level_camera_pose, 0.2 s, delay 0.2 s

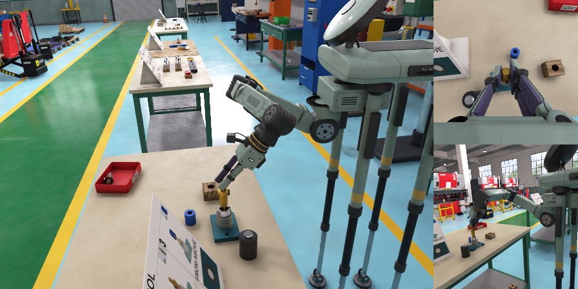R -3 526 830, -63 77 0, 0 1 100, 15. Base. Camera 702, -2 44 90, 100 4 0
R499632457437577500500501600015 B500500500

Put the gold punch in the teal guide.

R499637457437577500500501600001
